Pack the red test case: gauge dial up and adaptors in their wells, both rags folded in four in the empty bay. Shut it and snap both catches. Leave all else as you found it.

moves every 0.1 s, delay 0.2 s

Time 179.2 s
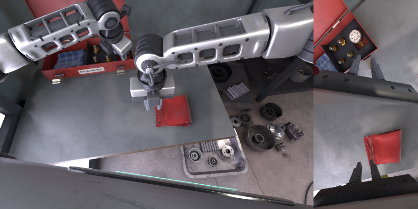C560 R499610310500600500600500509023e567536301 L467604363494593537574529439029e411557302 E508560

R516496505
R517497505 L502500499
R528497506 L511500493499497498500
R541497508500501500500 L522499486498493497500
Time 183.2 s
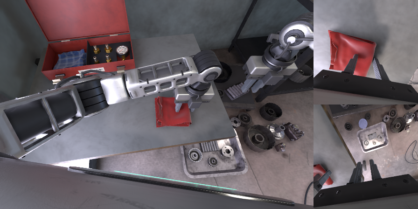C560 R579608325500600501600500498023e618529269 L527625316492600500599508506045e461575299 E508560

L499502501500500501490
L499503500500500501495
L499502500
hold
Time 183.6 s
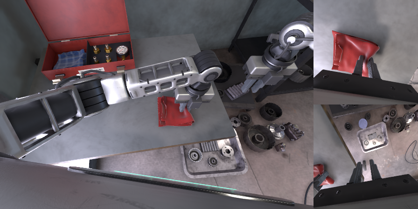C560 R579608325500600501600500498023e618529269 L527625316491600500599509506015e462575299 E508560

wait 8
L498498501
L497495501500500499500
L496492501
L496490501500500498500
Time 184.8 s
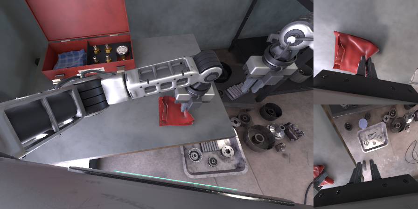C560 R579608325500600501600500498023e618529269 L527624315491600500599509506005e461575299 E508560

L495483503503500498500
L492477504505500499500e488490511
L490475504506500499500e485484516
L489476505507500499500e485482516
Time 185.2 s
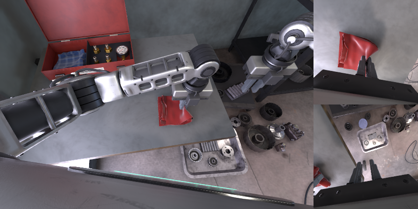C560 R579608325500600501600500498023e618529269 L525619316494600502600506506005e458575300 E508560

L489477509508502500500e486479515
L490479513508503501500e488477515
L490481514508504501500e489476514
L490481513508504501500e488475513
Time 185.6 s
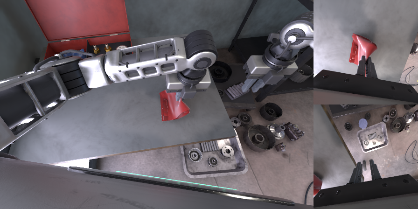C560 R579608325500600501600500498023e618529269 L520608319495599513600504505005e452567307 E508560

L491480514509504501500e489474512
L491480514508504501500e490479509
L489483517507507502500
L486486520507509505500
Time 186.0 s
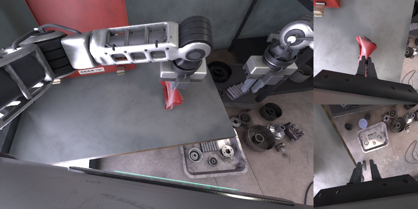C560 R579608325500600501600500498023e618529269 L516600325495596526600505500005e447556313 E508560

L484488522507510506500
L484488522507510506500
L484487522507510506500
L484487522506511506500
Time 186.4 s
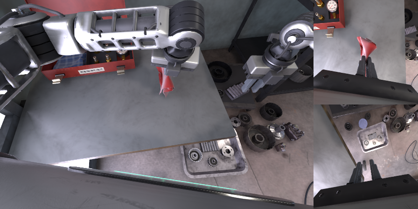C560 R579608325500600501600500498023e618529269 L510593334493593537599512488005e441549315 E508560

L484487522506511506500
L483488522506510506500
L479491523505511507500
L475493524505513509500
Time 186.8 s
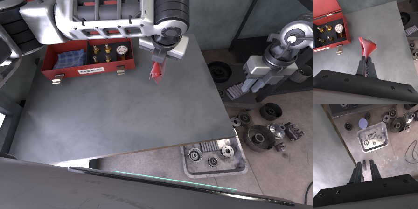C560 R579608325500600501600500498023e618529269 L503587343492588548594522474004e435543316 E508560

L474494525504514510500e477486496
L474494525504514510500
L474494524504514510500e479494494
L476494521503513509500
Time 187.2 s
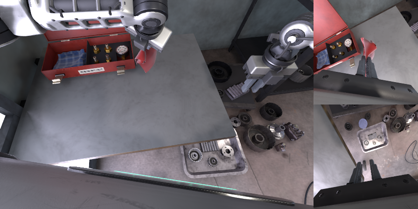C560 R579608325500600501600500498023e618529269 L491584356491582556582538457004e423537314 E508560

L486495513502507506500
L495497505
hold
hold
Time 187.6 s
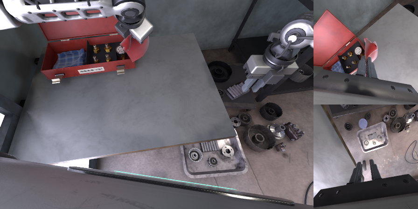C560 R579607325500600501600500498023e619529269 L483581363491579561570548448004e418535312 E508560

hold
L501500499500501500500
hold
hold
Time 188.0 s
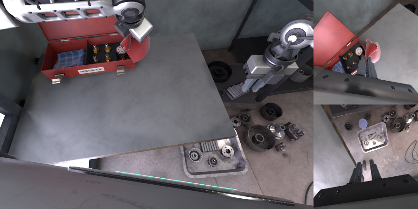C560 R579607325500600501600500498023e619529269 L482580363490579561570549448004e418535312 E508560

hold
hold
hold
hold
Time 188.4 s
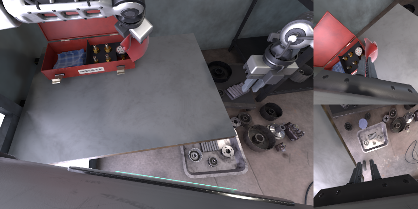C560 R579608325500600501600500498023e619529269 L483580363491579561570549448004e418535312 E508560

hold
hold
hold
hold
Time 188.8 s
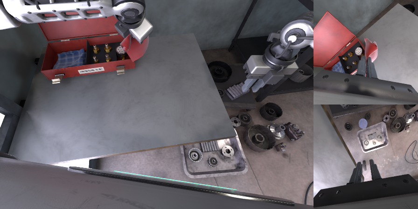C560 R579608325500600501600500498023e618529269 L483581363491579561570549448004e418535312 E508560

hold
hold
hold
hold
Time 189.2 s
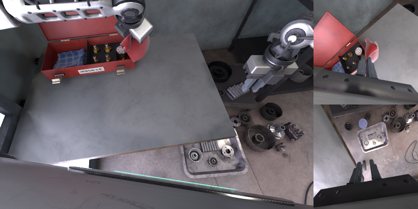C560 R579608325500600501600500498023e618529269 L483581363491579561570549448004e418535312 E508560

hold
hold
hold
hold
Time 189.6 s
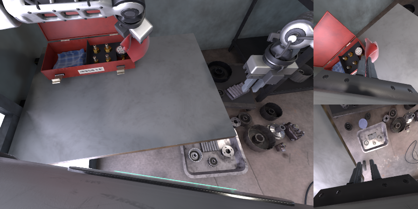C560 R579608325500600501600500498023e618529269 L483581363491579561570549448004e418535312 E508560

hold
hold
L502493500500502501500
L503486500500504502500
L501486503499505504500
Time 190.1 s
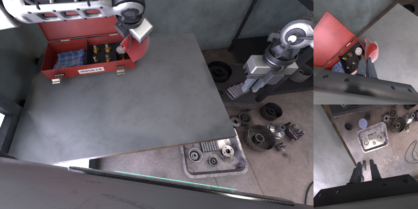C560 R579608325500600501600500498023e619529269 L483579363491579561569549447004e418534312 E508560

L498490505499506505500
L497492507499507506500
L495493508499508506500
L490495510499510507500
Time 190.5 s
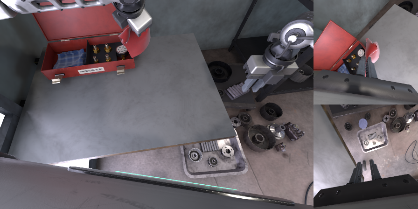C560 R579608325500600501600500498023e619529269 L483574365491579561561553440004e418531312 E508560

L483498513499511508500
L479500514499511509500
L479500513499512509500
L480500514499512509500
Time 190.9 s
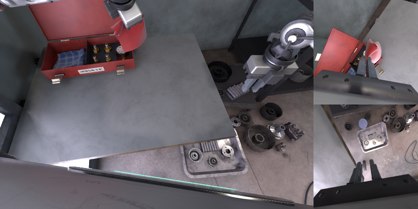C560 R579608325500600501600500498023e619529269 L476573370491579561544558431004e414529311 E508560

L481500514499511509500
L489500508500507506500
L497499502500502502500
L501499500
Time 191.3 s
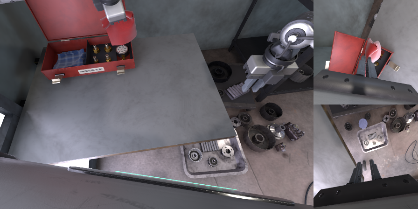C560 R579608325500600501600500498023e619529269 L469573375491579561526561425004e410528309 E508560

hold
L500500500
hold
hold
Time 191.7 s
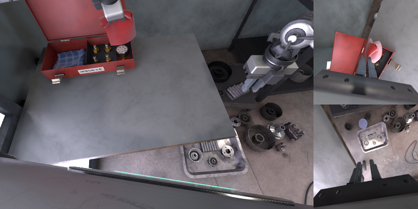C560 R579608325500600501600500498023e619529269 L469573375491579561525561425004e410528309 E508560

Le500514499
Le501526499
Le503530498
Le505532498
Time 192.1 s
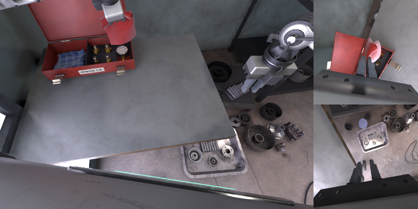C560 R579608325500600501600500498023e618529269 L469574375491579561525561425004e410531308 E508560

Le507530497
L500501500e509531497
Le512530496
Le514531495
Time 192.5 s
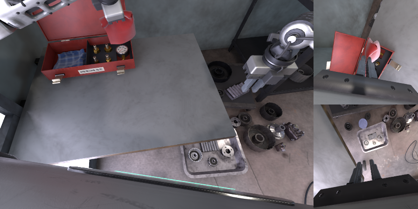C560 R579608325500600501600500498023e618529269 L469573375491579561525561425004e412544307 E508560

Le516530494
Le519530494
Le521528494
Le524526493
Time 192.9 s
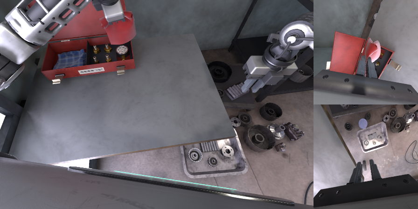C560 R579608325500600501600500498023e618529269 L469574375491579561525561425004e418558305 E508560

Le526525492
Le528523492
Le530521491
Le531518491
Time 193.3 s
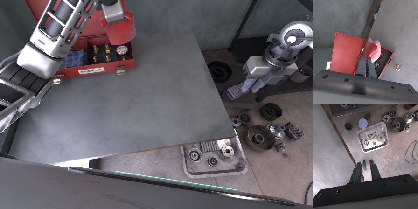C560 R579608325500600501600500498023e618529269 L469573375492579561525561425004e428570302 E508560

Le522511494
hold
hold
hold
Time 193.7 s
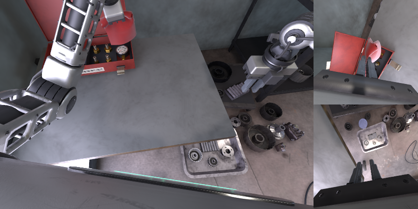C560 R579608325500600501600500498023e618529269 L469573375491579561525561425004e441577299 E508560

hold
L487500502500501501500
L474501503499502501500
L469502503498503501500
L469502503
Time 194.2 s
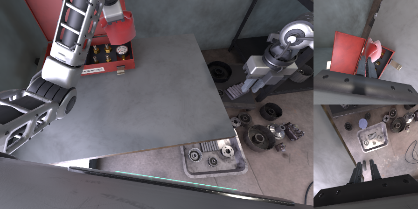C560 R579608325500600501600500498023e618529269 L466573376491579561525561425004e439577298 E508560

L469503504499502502500
L469503504499502502500
L469503504499502502500
L469503504499502502500
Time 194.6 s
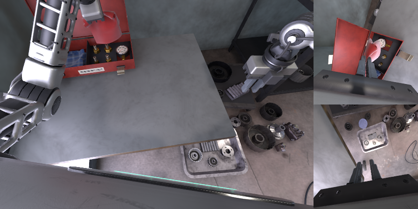C560 R579608325500600501600500498023e618529269 L453574377491580560521560423004e430577297 E508560

L470502504499502502500
L470502504499502501500e487498496
L469503503499502501500
L467504503
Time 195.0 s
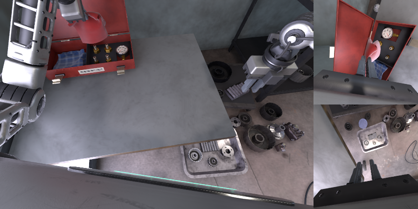C560 R579608325500600501600500498023e618529269 L439576379491581559517559421004e422576295 E508560

L466503503499500500500
L467502503
L467503504
L468504505499500500500
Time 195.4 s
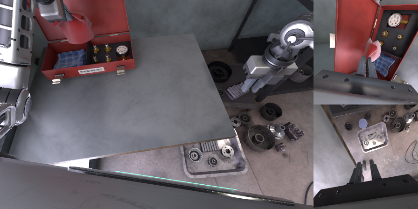C560 R579608325500600501600500498023e618529269 L425577381492581558515558420004e416574292 E508560

L475505503
L483506502499500500500
L486507501
L487508501499500500500
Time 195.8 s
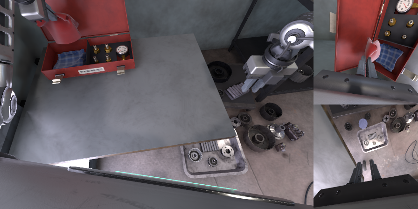C560 R579608325500600501600500498023e619529269 L410579383492582556516557419004e410572291 E508560

L492515501498500500500
L498521503498500500500
L501519505498500500500
L500513507498500500500
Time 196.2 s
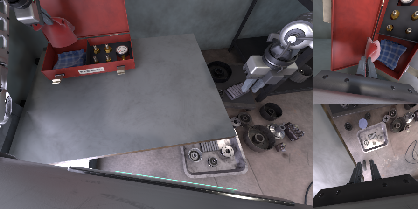C560 R579608325500600501600500498023e619529269 L406583383492583555516555418004e409572290 E508560

L499509508498500500500
L499508507498500500500
L500505504
hold
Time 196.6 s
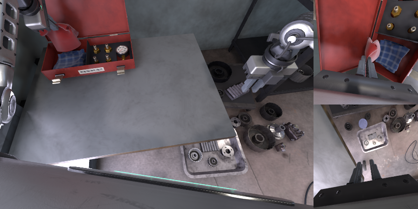C560 R579608325500600501600500498023e618529269 L406590386492585552516553416004e410572291 E508560

hold
hold
hold
hold
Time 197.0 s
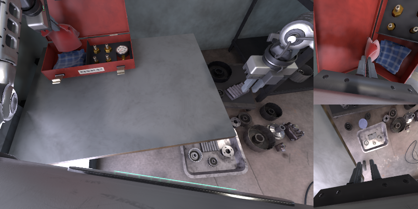C560 R579608325500600501600500498023e618529269 L406591387492586551516552416004e411571292 E508560

hold
hold
hold
hold
